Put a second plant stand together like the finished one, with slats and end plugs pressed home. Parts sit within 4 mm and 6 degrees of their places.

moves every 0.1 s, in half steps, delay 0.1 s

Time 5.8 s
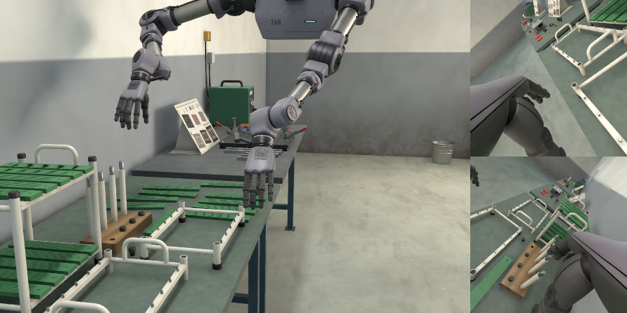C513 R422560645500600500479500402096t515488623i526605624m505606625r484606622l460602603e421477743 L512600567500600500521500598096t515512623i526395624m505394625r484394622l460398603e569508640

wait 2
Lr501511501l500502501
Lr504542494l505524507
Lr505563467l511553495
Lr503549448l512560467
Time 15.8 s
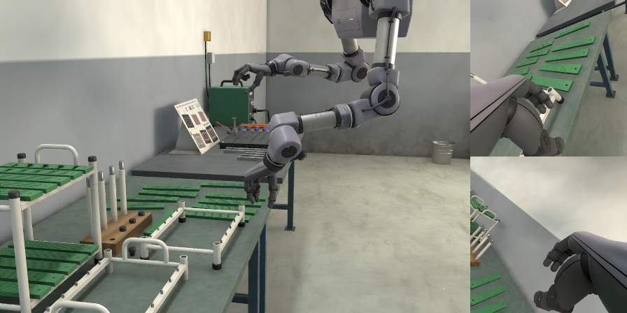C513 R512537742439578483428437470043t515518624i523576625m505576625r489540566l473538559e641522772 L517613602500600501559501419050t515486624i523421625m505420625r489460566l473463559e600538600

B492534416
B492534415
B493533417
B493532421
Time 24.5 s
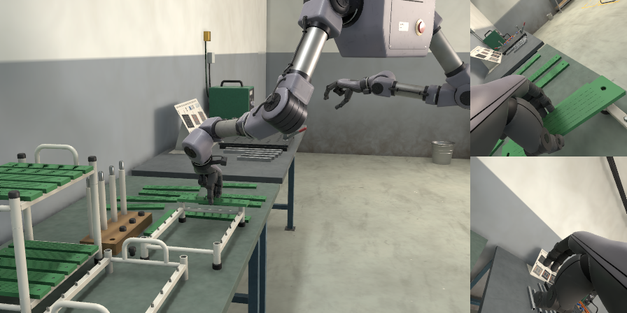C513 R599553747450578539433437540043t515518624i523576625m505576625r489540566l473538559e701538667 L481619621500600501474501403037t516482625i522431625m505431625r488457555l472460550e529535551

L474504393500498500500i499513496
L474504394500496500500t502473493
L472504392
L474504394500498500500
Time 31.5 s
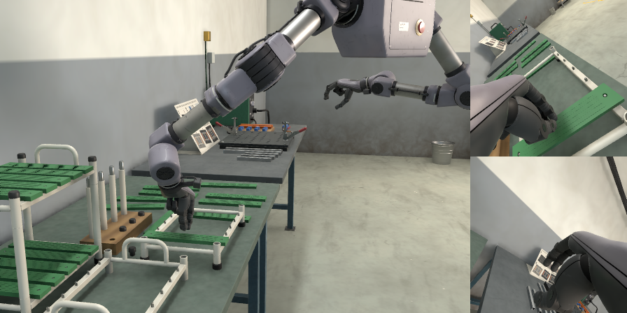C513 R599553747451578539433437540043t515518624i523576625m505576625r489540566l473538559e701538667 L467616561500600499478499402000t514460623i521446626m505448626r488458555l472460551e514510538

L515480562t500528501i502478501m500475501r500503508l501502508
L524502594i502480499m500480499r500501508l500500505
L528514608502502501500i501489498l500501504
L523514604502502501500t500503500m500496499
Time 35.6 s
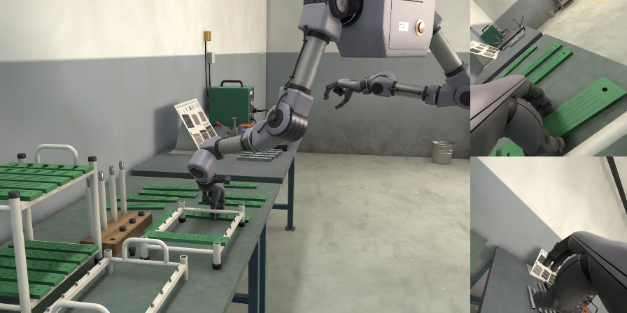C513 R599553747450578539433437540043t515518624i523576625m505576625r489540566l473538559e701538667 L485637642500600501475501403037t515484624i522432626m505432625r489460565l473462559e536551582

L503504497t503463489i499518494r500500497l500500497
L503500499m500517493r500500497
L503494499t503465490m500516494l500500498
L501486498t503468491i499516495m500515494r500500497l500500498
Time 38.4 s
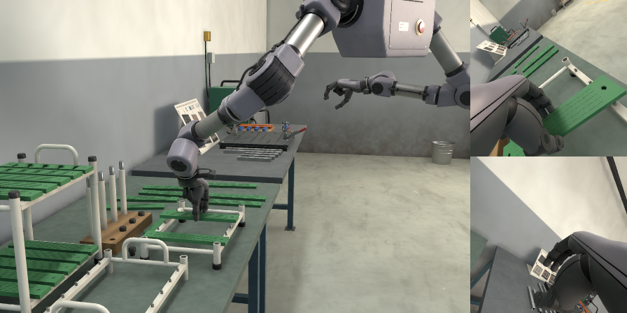C513 R599553747450578539433437540043t515518624i523576625m505576625r489540566l473538559e701538667 L472620587499600501478501403037t515483624i522432626m505432625r488457556l472460551e520518540

L481504418i499512497
L489502450
L496500480
L499500497
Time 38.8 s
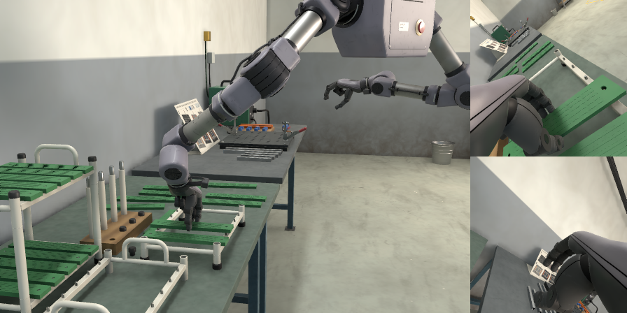C513 R599553747450578539433437540043t515518624i523576625m505576625r489540566l473538559e701538667 L470621575499600502478502402037t515483624i522432626m505432625r488457556l472460551e518516539

hold
L500500500
L500502500497500501500
L499504502
L499508502497500501500
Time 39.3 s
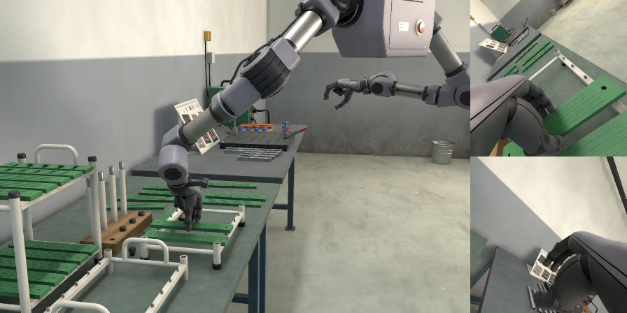C513 R599553747451578539433437540043t515518624i523576625m505576625r489540566l473538559e701538667 L470621575498600501478500402037t515483624i522432626m505432625r488457556l472460551e518516539

L500514500
L500514500
hold
hold
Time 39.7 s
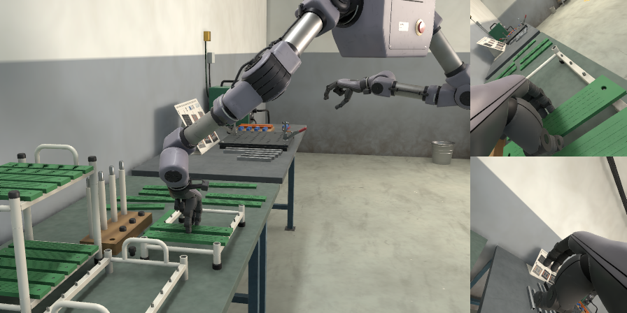C513 R599553747451578539433437540043t515518624i523576625m505576625r489540566l473538559e701538667 L470623575498600500478500402037t515483624i522432626m505432625r488457556l472460551e519519541

hold
Lt502480496i499510497m500510496
Lt501491499i500505499m500504499
Lt500501500i500499500m500500501
Lm500499500
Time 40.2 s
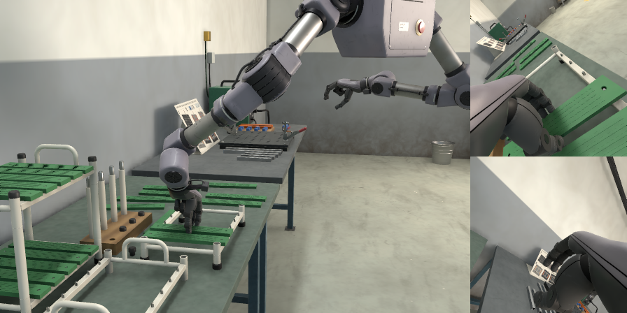C513 R599553747451578539433437540043t515518624i523576625m505576625r489540566l473538559e701538667 L470623575498600500478500402039t515484625i522431626m505431626r488457556l472460551e519519541

Li500499500
Lt500501500m500499499
Lt500502500i500498500m500498500
Lt500505500i500497500m500497500
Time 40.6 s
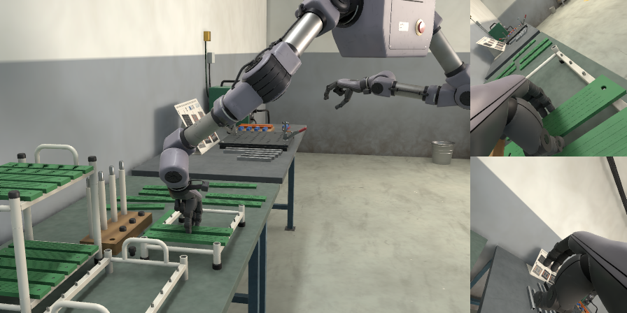C513 R599553747451578539433437540043t515518624i523576625m505576625r489540566l473538559e701538667 L470623575498600500478500402041t515485624i523429626m505429626r488457556l472460551e519519541

hold
Lt500506500
hold
L499490497t500506500
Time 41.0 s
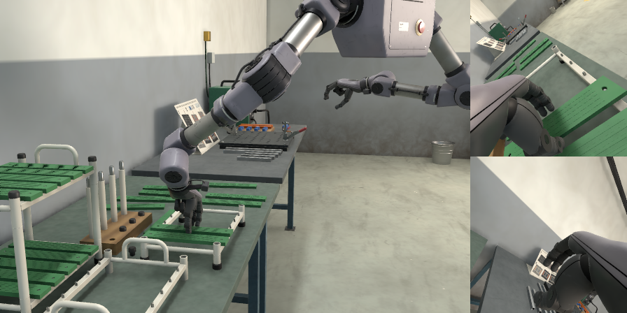C513 R599553747451578539433437540043t515518624i523576625m505576625r489540566l473538559e701538667 L470623575498600500478500402044t516486624i523427626m505427626r488457556l472460551e519519541

L499480496t499501500i500502500m500501500r500502505l500502504
L499478496t500490499i500504499m500504499r500503509l501502508
L501486498501500498500t501477497i499510498m500509497r500502506l500501505
L501492498t502469493i499514496m500513495r500500499l500499500
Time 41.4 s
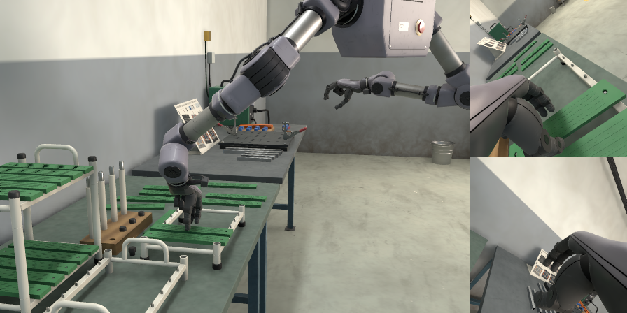C513 R599553747450578539433437540043t515518624i523576625m505576625r489540566l473538559e701538667 L470620575498600500478499402031t516478623i522432625m505431624r489460563l473462557e517514538

L499492497501500498500t499503501i500499501m500499501r500500503l500500502
L499492497t499510503i500496502m500497503l500501503
L499492497501500498500t499509504i500495502m500497503
Lt500497501i500502500m500503501
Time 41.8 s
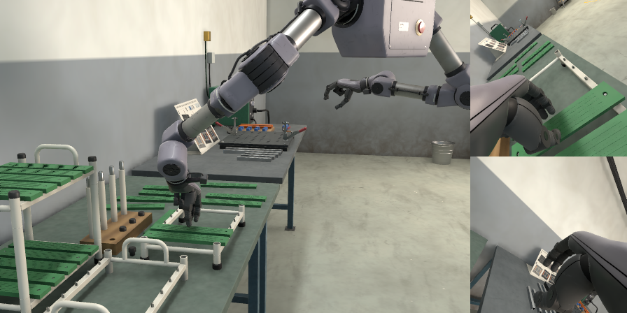C513 R599553747451578539433437540043t515518624i523576625m505576625r489540566l473538559e701538667 L469618574499600500478500402028t515476624i522433625m505433625r489460566l473462559e516513538

L501500498t500492499i500505499m500504499r500500499
L501504498t500497500i500501500m500501500r500501500
L500506500t500496500i500502500m500503500
L500508500t500497500i500504500m500504500
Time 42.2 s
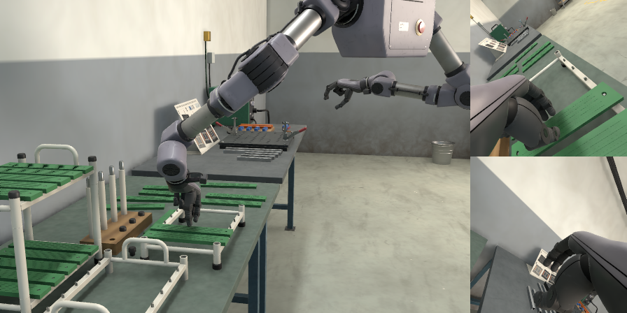C513 R599553747451578539433437540043t515518624i523576625m505576625r489540566l473538559e701538667 L470618574500600500478500402019t515470624i522436625m505436625r489460566l473462560e517513538

L500508500t500495500m500505500
L500506500t500495500i500504500m500505500r500499500
L500506500t500496500i500504500m500505500
L500510500t500496500i500504500m500505500
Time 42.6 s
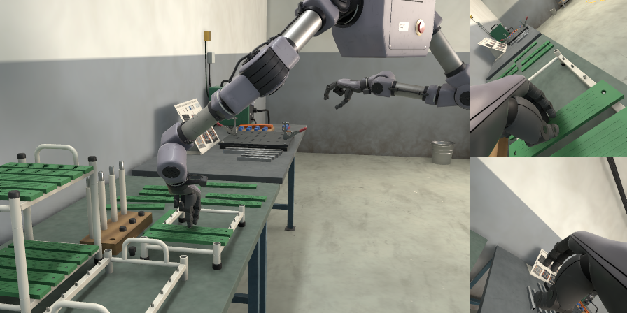C513 R599553747451578539433437540043t515518624i523576625m505576625r489540566l473538559e701538667 L469620574500600500478500402007t515464624i521441625m505443625r489460566l473462560e517515539

L500516500t500496500i500504500m500505500
L500520500t500496500i500504500m500505500
L503520499t500495500i500504500
L504524499t499496499m500502499
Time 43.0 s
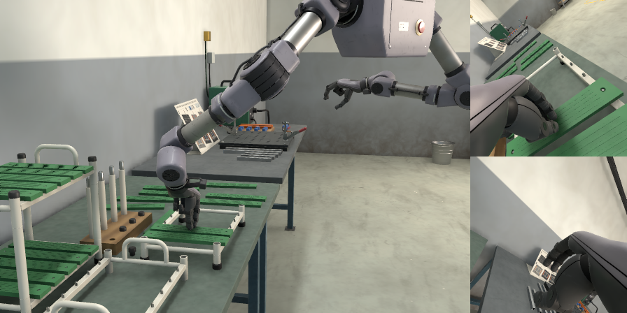C513 R599553747450578539433437540043t515518624i523576625m505576625r489540566l473538559e701538667 L469622574500600500478500402000t516460625i521445626m505449625r489460566l473462560e518518541

Lt501480492i499511496m500509495r500500498l500500498
L506514502t503466482i498519491m500516490r500500497
L504500499t505462477i498522489m500518489r500500497l500500497
L503486497m500515490r500500497
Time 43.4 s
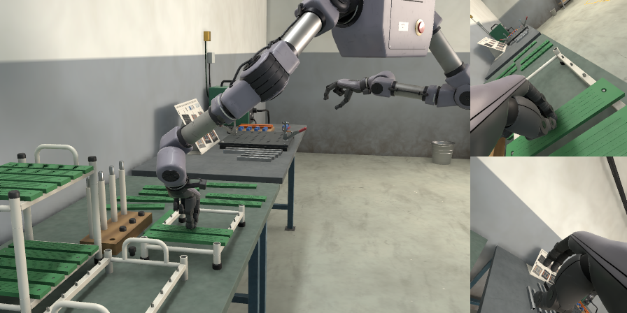C513 R599553747451578539433437540043t515518624i523576625m505576625r489540566l473538559e701538667 L469622574500600500478500402000t515453623i521447625m505455622r489460563l473462557e518517541

L500474500500500500500r500500497l500500498
L497476501t506467479r500500497l500500498
Lr500500497l500500498
Lr500499497l500499498
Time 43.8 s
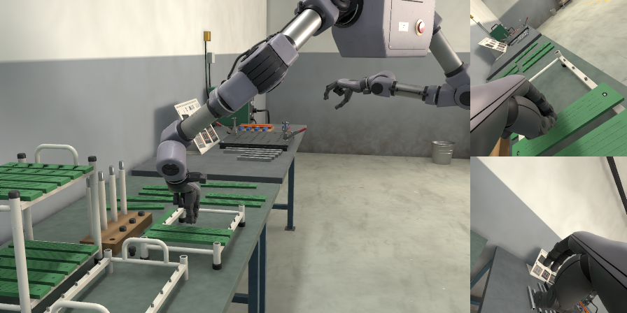C513 R599553747450578539433437540043t515518624i523576625m505576625r489540566l473538559e701538667 L469618574500600500478500402000t515453622i521447625m505455622r489460560l473462555e516513538

Lr500499497l500499498
Lt505470482i498519491m500511493l500500498
L497486501t503479487i499513494m500505496r500501500l500500499
L496470505500498500500t500504498i501493500m500486502r500501504l500501503
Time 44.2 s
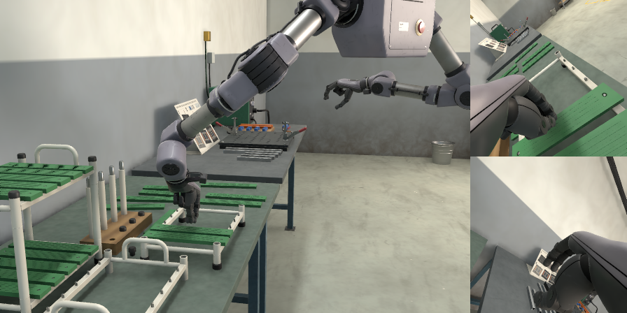C513 R599553747451578539433437540043t515518624i523576625m505576625r489540566l473538559e701538667 L469617574500600500478500402000t515453622i521446625m505455622r488459557l473462552e516512538

L490470518500486500500t499529502i502480501m500471504r500500507l500500506
L485486533500472500500t498536503i502477501m500468504r500500507l500500506
L482502542500464500500t499529502i502480500m500478502r500500505l500500504
L479508546500462500500t500512500i501490500
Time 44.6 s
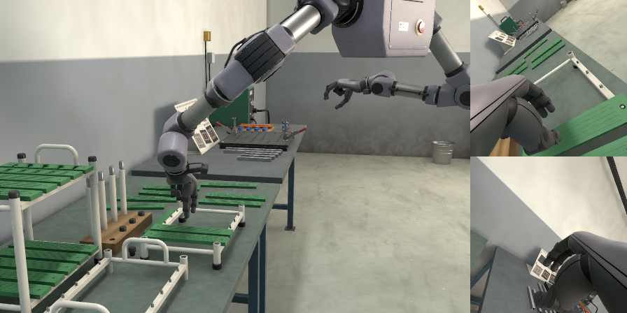C513 R599553747451578539433437540043t515518624i523576625m505576625r489540566l473538559e701538667 L466613580500600500495500400046t514484624i523423626m505423626r489460565l473462559e515507536

L476508547500462500500i500497500
L476510547500462500500
L476510547502462501500i500501499
L476508547501462503500t500499500
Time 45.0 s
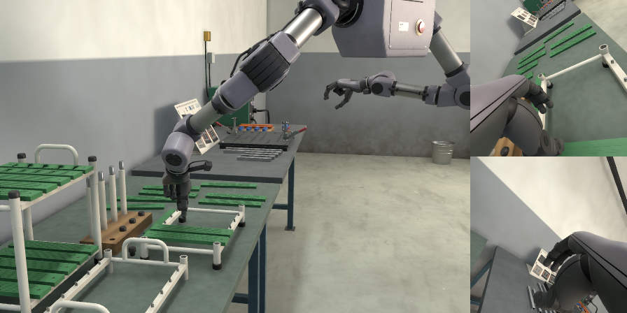C513 R599553747451578539433437540043t515518624i523576625m505576625r489540566l473538559e701538667 L461615589501600500523500403052t514487624i523420626m505420626r489460566l473462560e518514537

L476508549499460502500i500501499
L477508549499462502500
L476510549501460503500
L476508547501460503500
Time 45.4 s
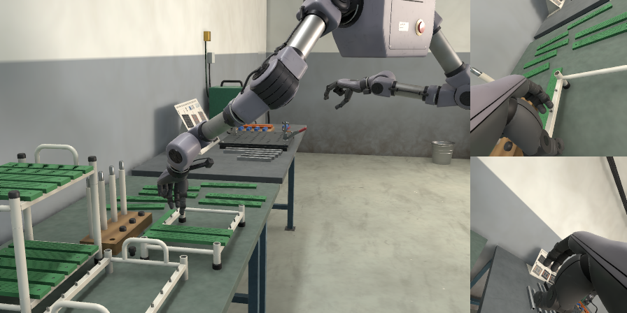C513 R599553747451578539433437540043t515518624i523576625m505576625r489540566l473538559e701538667 L456617600501600500549500413051t514486624i523421625m505420626r489460566l473462560e525525542

L476510547499462502500
L476510547499462502500
L476510547499460502500
L477510545499462502500
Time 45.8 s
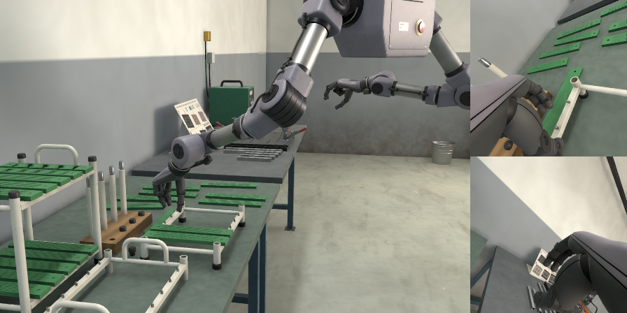C513 R599553747451578539433437540043t515518624i523576625m505576625r489540566l473538559e701538667 L451619610500600501572501430051t514486624i523421625m505420626r489460566l473462560e531537553

L476510547497462501500
L476510547497462501500
L476510547500460500500
L477510545500460500500
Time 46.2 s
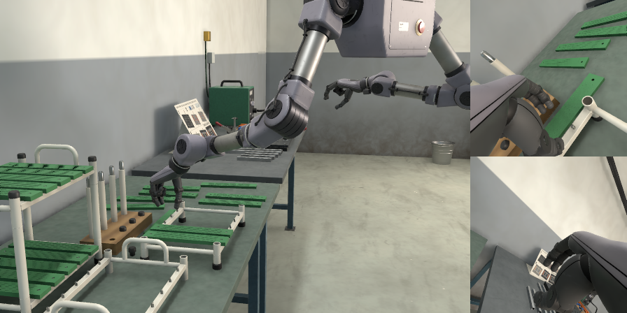C513 R599553747451578539433437540043t515518624i523576625m505576625r489540566l473538559e701538667 L446620620500600501589501453051t514486624i523421625m505420626r489460566l473462560e533546568

L478514541497462501500
L479520537497464501500
L487530527498476499500
L492538516
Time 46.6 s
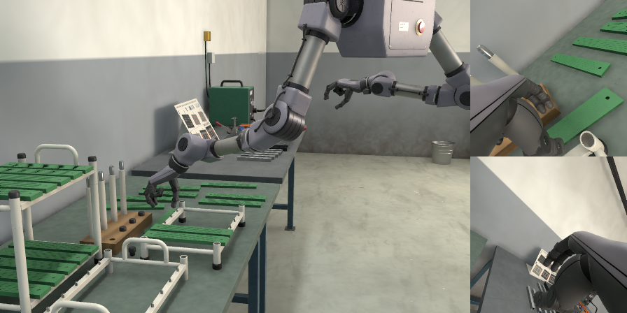C513 R599553747451578539433437540043t515518624i523576625m505576625r489540566l473538559e701538667 L442624628500600501597500476051t514486624i523421625m505420626r489460566l473462560e533550583

L498532506499498502500
hold
L500504500
hold
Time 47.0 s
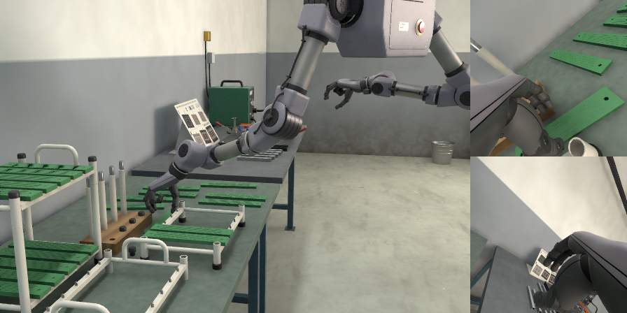C513 R599553747451578539433437540043t515518624i523576625m505576625r489540566l473538559e701538667 L441629628499600501597501477051t514486624i523421625m505420626r489460566l473462560e533551587

hold
L502512501498498499500
L503526499
L502534501
L503536497
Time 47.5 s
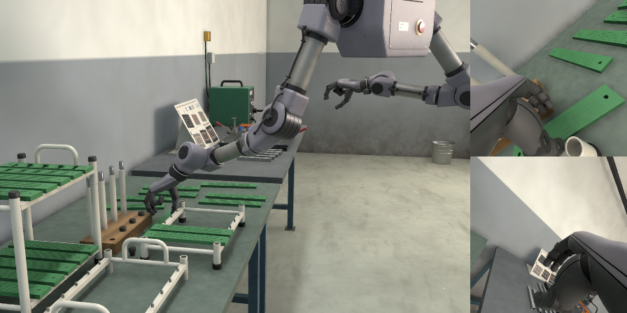C513 R599553747451578539433437540043t515518624i523576625m505576625r489540566l473538559e701538667 L441631629499600500597501478048t514486624i523421625m505426624r489460566l473462560e532551590

L508540496m500492502
L512548496t501499500m500492504
L515548494t501496500i500504500m500495505
L520546492t500495500i500505500m500494507
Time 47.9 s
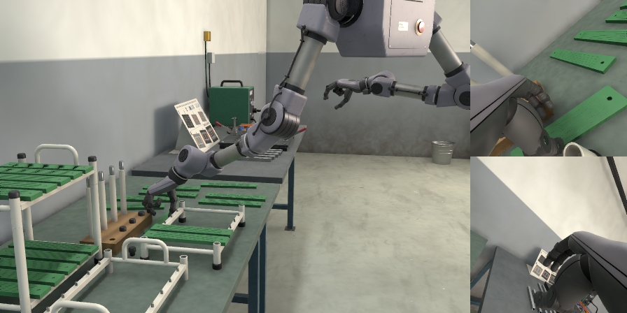C513 R599553747450577539433437540043t515518624i523576625m505576625r489540566l473538559e701538667 L439632629494600500597506477042t515485624i523421625m505436618r489460566l473462560e531551592

Lt500495501m500494508
Lt500495500i500504500
L528546490t500495500i500504500m500493508
Lt500495500i500504500m500493508
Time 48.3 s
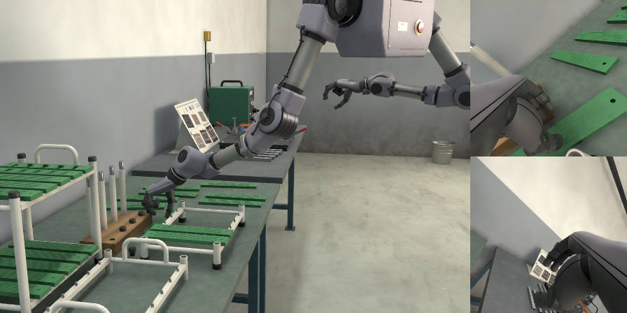C513 R598553747450577539433437540043t515518624i523576625m505576625r489540566l473538559e701538667 L438633629494600500597506477030t515479624i523427625m505441618r489460566l473462560e531551592

Lt500495500i500504500m500493507
Lt500495500i500504500m500493507
Lt500495500i500504500m500494506
Lt500495500i500504500
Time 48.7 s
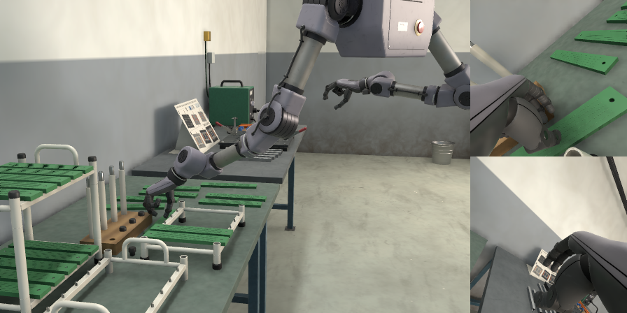C513 R598553747450577539433437540043t515518624i523576625m505576625r489540566l473538559e701538667 L438633630494600500597506477021t515473624i522432625m505443619r489460566l473462560e531551592

Lt500495500i500504500m500494506
Lt500496500i500504500
Lt500496500i500504500m500494506
Lt500496500i500504500m500495506
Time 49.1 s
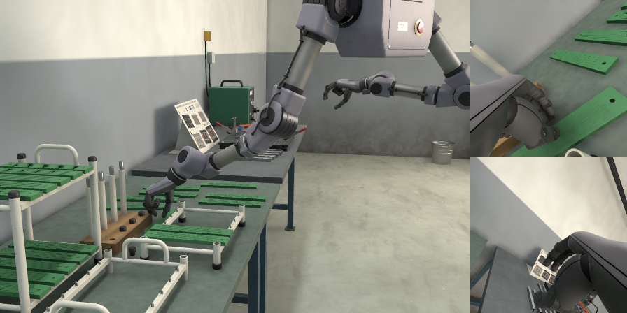C513 R598553747450577539433437540043t515518624i523576625m505576625r489540566l473538559e701538667 L438632630494600500597506477012t515467624i522437625m505444619r489460566l473462560e531551592

Lt500496500i500504500
Lt500496500i500504500
Lt500496500i500504500m500496505
Lt500496500i500504500
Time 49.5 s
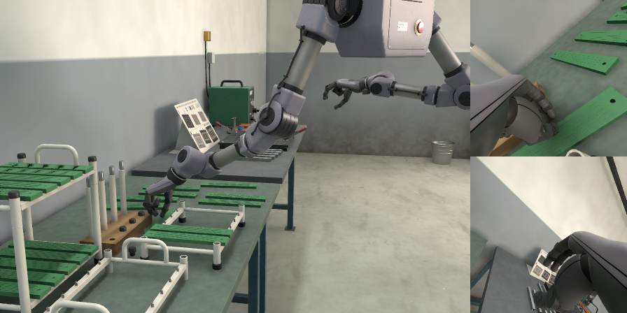C513 R598553747450577539433437540043t515518624i523576625m505576625r489540566l473538559e701538667 L438632630494600500597506477005t515463624i521442625m505444620r489460566l473462560e531551592

Lt500496500i500505500
Lt500496500i500505500m500496505
Li500504500
Lt500501500i500501500m500500503
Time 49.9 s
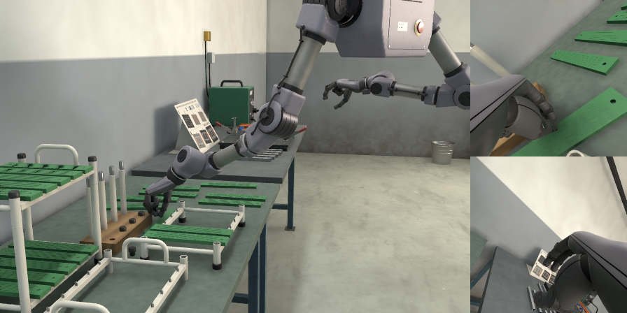C513 R598553747450577539433437540043t515518624i523576625m505576625r489540566l473538559e701538667 L438632630494600500597506477000t515459625i521447626m505445621r489460566l473462560e531551592

L531544489t500507500i501491501m500495505
L531542489t500510500i501491500m500490506
L531536489t500512500i501488500m500484506
L528526490t500511499i501490499m500480505
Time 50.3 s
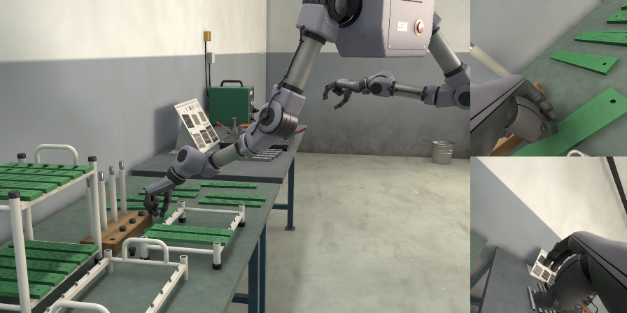C513 R598553747450577539433437540043t515518624i523576625m505576625r489540566l473538559e701538667 L438632630494600500597506477010t515466625i522440626m505443623r489460566l473462560e532551591

L524516491t500507500m500481505
L515506492t500504500m500483504
L508496496i500499500
L503488497
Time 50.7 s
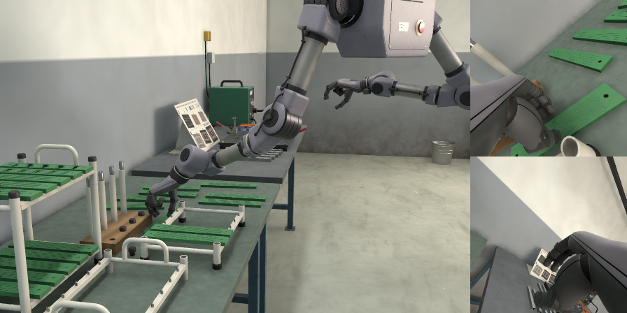C513 R599553747451578539433437540043t515518624i523576625m505576625r489540566l473538559e701538667 L442632629497600500597503478031t515475625i522431625m505428626r489460566l473462560e533551589

L498486499m500495501
Lm500499500
L500500500m500508498
Lm500509498
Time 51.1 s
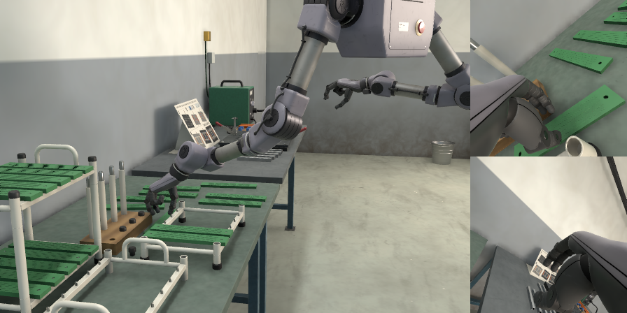C513 R599553747451578539433437540043t515518624i523576625m505576625r489540566l473538559e701538667 L442630629499600500598501478034t515475625i522431625m505422628r489460566l473462560e533551588

Lm500508498
hold
L500498500
L500486500
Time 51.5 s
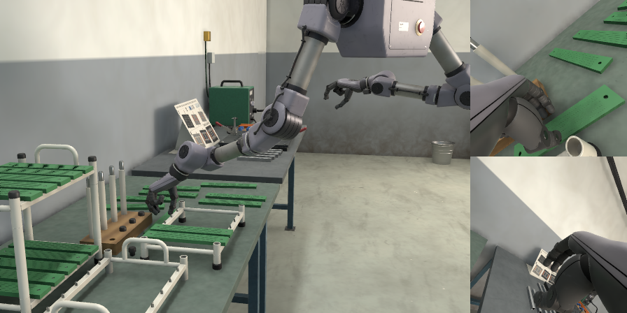C513 R599553747451578539433437540043t515518624i523576625m505576625r489540566l473538559e701538667 L442630628499600500598501478030t515475625i522431625m505431625r489460566l473462560e533551588

L501470498
L501452498
L504442495
L511440487
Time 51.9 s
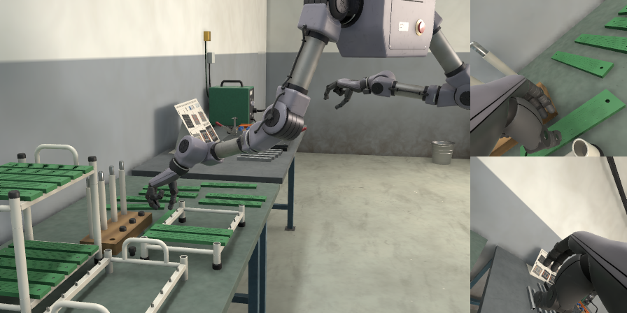C513 R599553747450578539433437540043t515518624i523576625m505576625r489540566l473538559e701538667 L442622628499600500598501478030t515475625i522431625m505431625r489460566l473462560e534550582

L518450478501506498500
L518466477501520498500
L516478478500534500500
L516488478500538500500
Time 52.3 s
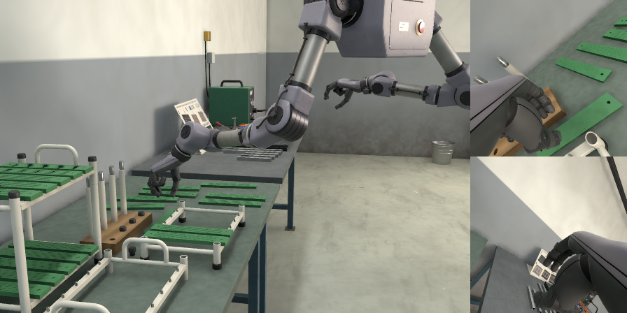C513 R599553747450578539433437540043t515518624i523576625m505576625r489540566l473538559e701538667 L445613624499600500595500469030t515475625i522431625m505431625r489460566l473462560e534547569

L519492475500538500500
L523496470500538500500
L523498468501538498500
L526502466503538499500
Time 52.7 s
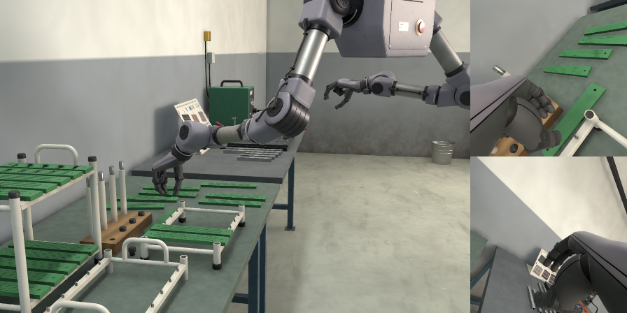C513 R599553747450578539433437540043t515518624i523576625m505576625r489540566l473538559e701538667 L449611618499600500583501444030t515475625i522431625m505431625r489460566l473462560e533540556

L526502466502540501500
L526504464500538500500
L525502464501538498500
L525502464501538498500
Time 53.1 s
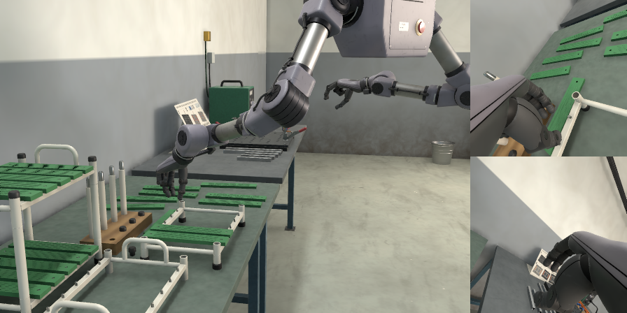C513 R599553747450578539433437540043t515518624i523576625m505576625r489540566l473538559e701538667 L455611611499600500563501422030t515475625i522431625m505431625r489460566l473462560e529531545

L524504466500538500500
L526504464500538500500
L526504464501538498500
L527504463501538498500
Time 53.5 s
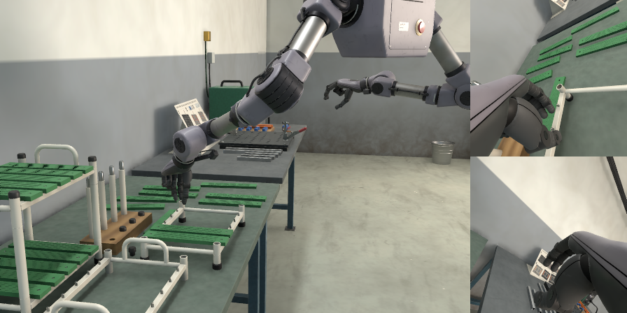C513 R599553747450578539433437540043t515518624i523576625m505576625r489540566l473538559e701538667 L461612604499600500539501408030t515475625i522431625m505431625r489460566l473462560e524520539

L526504464501538498500
L526504464500538500500
L525502464500540500500
L525502464501540498500
